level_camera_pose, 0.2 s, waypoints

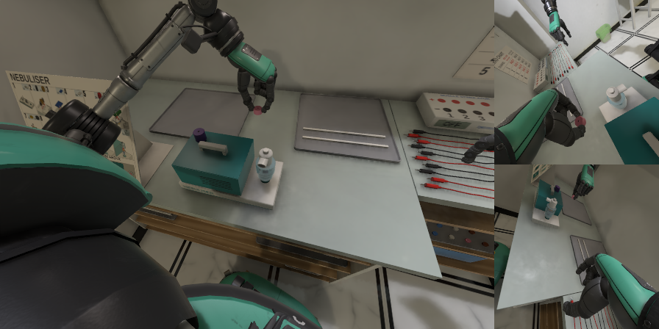R 404 273 183, 0 100 -1, -64 1 77, 40, tips 15 8 124, 15 84 125, 7 43 74, -10 41 66, -21 39 60. L 9 272 394, -1 100 1, -97 -1 26, 7, tips 15 -31 124, 16 -62 125, 6 -45 63, -10 -42 56, -22 -42 51. Base. Head 31 46. Camera 1292, -5 78 62, 100 6 0
R601568296500600499436501577040t500500500i500500500m500500500r500500500l500500500 L502568349499600501403499526007t500500500i500500500m500500500r500500500l500500500 B500500500 E500500

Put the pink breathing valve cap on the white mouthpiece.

Ri500501500 L505568332499600499411500546000t501487496i501512496 E499500
